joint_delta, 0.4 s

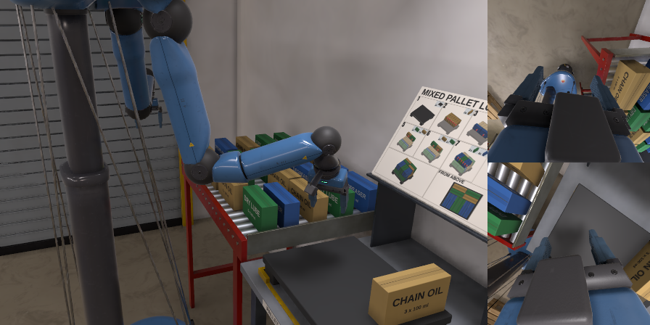R joints 33 6 105 21 -102 -63, 469 -375 177, 30 22 -93, 58 -81 0, 76. L joints 69 21 89 0 -109 1, 251 658 184, 0 0 -100, 94 -34 0, 94. Torso joints 819. Base. Camera -244 -1205 687, 44 83 -34, 88 -47 1

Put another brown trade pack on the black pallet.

R380450564497485505500 B500500500
